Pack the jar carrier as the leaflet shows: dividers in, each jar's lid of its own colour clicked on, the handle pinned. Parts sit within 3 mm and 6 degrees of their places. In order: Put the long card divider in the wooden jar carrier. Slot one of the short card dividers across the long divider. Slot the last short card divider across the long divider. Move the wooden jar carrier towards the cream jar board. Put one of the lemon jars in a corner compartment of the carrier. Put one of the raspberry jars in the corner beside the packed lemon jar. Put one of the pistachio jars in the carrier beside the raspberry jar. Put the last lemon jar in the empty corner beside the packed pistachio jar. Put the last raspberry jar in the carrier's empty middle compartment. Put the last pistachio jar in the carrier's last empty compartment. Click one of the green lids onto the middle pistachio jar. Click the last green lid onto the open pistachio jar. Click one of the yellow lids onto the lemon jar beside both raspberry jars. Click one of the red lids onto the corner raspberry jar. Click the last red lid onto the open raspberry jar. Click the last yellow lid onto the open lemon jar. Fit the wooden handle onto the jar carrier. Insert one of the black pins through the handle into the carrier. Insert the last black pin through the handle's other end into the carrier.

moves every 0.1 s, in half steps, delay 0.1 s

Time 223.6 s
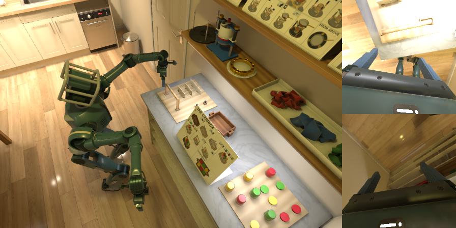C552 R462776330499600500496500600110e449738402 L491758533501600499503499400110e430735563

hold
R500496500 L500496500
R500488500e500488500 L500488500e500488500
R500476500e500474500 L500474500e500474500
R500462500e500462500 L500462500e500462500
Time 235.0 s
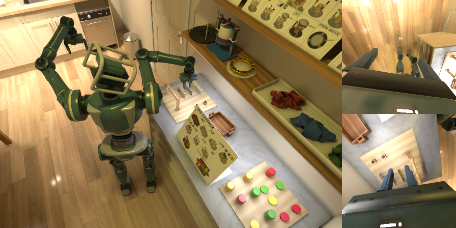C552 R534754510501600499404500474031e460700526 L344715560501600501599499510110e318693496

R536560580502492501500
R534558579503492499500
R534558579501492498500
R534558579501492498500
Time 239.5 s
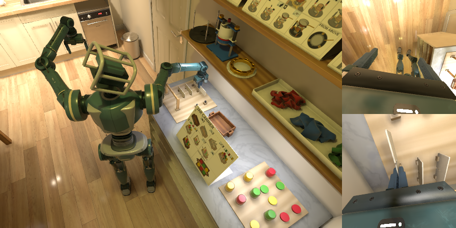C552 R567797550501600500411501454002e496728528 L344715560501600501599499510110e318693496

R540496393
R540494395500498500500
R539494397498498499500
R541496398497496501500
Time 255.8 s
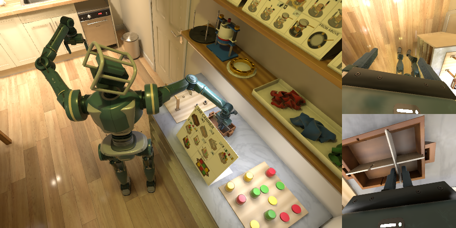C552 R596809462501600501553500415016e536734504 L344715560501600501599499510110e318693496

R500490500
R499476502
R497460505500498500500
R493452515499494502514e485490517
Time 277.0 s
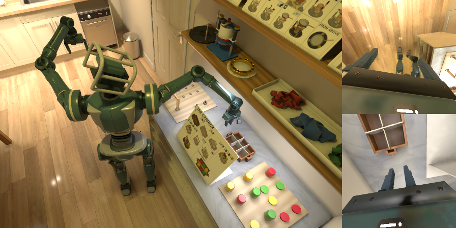C552 R602784451500600499410500455026e544708495 L344715560501600501599499510110e318693496

B486497503
B476496505
B468494507
B460493509
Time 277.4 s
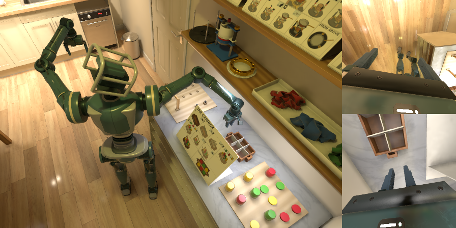C552 R603784448500600499411500455026e545708491 L344716554501600500599499511110e319693490

B453491511
B447490512
B442489513
B438488513
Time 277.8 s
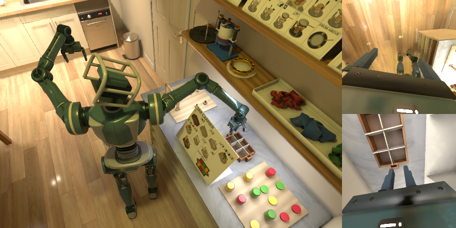C552 R608784435500600499412500452026e549708476 L346715533501600501599499514110e323693468

B433487514
B430486515
B429486516
B429486516
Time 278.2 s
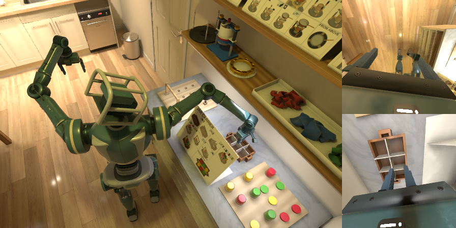C552 R618784413500600499415500448026e557708448 L352715498501600501598499518110e333693429

B430486516
B431486516
B434487515
B438488513
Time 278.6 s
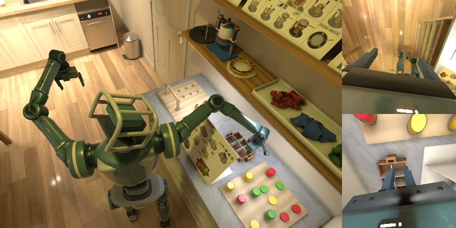C552 R628784393500600499417500444026e566708426 L358715466501600501597499523110e342693396

B443489512
B448490512
B455492510
B462493509
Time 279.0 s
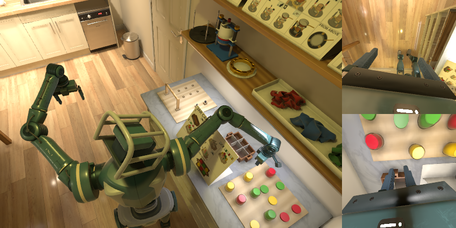C552 R637784377500600500419500441026e573708409 L364715441501600501596499527110e351693372

B470494507
B478496505
B486498503
hold
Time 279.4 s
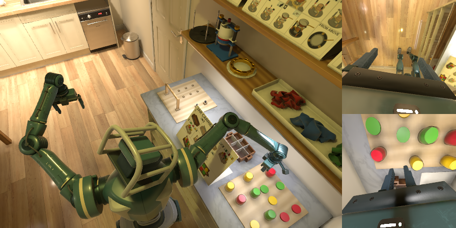C552 R641784370500600500420500440026e576708402 L368715428501600501596499528110e354693361

hold
hold
hold
hold
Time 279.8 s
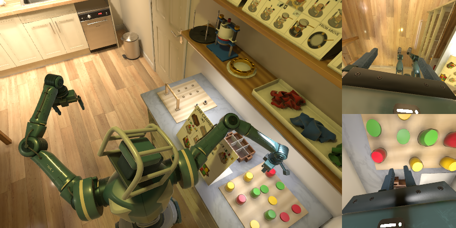C552 R641784370501600499420500439026e576708402 L367715428501600501596499529110e354693361

hold
hold
R499500502500498500532
R493504500500492500500
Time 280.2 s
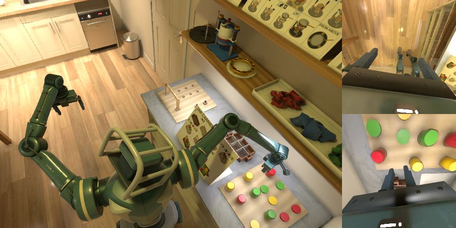C552 R641784370501600499420500439027e576708402 L368715428501600501596499528110e354693361

R482506497500484500500
R467510494500472500500
R455514495500460500500
R447518494500450500500
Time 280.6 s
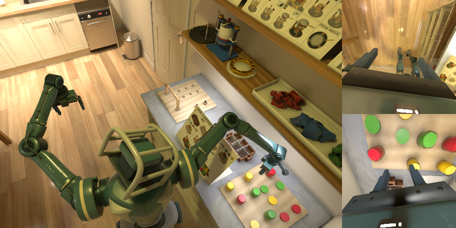C552 R636786369501600500431500428058e573706404 L368715428501600501596499528110e354693361

R446520493500448500500
R451522492500454500500
R460526494499462502500
R475522497499474502500
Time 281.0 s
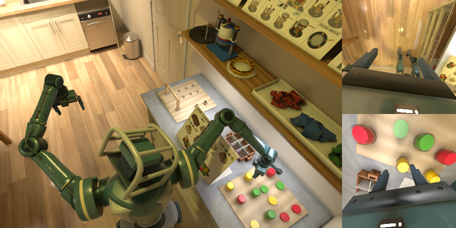C552 R626790368501600500460500409058e569704407 L368715428501600501596499528110e354693361

R488518499500486500500
hold
hold
R500500500
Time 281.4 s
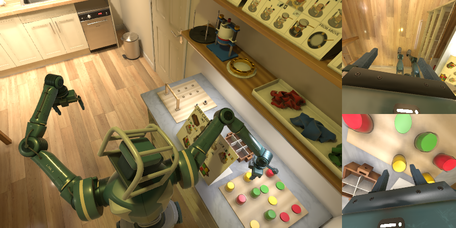C552 R623793368501600500468500405058e569704407 L368715428501600501596499528110e354693361

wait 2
R500506500
R500514500
R498524499
R498528499
